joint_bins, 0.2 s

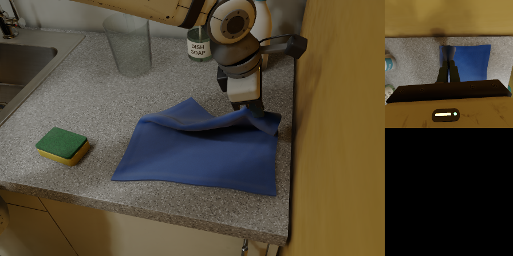R joints -35 40 77 3 43 28, 640 412 1027, 27 23 -93, 11 -97 -21, 4. Torso joints 512. Camera 648 -57 1429, -20 69 -70, 97 24 -5

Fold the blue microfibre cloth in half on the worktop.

138 130 137 148 123 107 14 128
